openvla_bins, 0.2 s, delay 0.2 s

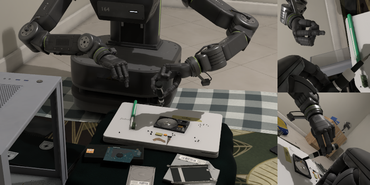R -43 -27 1419, 34 94 0, 58 -21 -78, 0, tips 18 37 67, 15 39 104, 5 36 62, -8 34 56, -19 32 50. L 66 -3 1310, -51 75 -43, 85 35 -40, 18, tips 14 -23 104, 20 -54 105, 5 -53 105, -9 -36 47, -18 -35 43. Camera 891, 2 -90 -43

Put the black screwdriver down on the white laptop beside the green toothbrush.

128 128 128 128 128 128 0 128 128 128 128 128 128 128 128 128 128 128 128 128 128 128 123 132 133 154 127 114 8 128 128 128 128 128 128 128 128 128 128 128 128 128 128 128
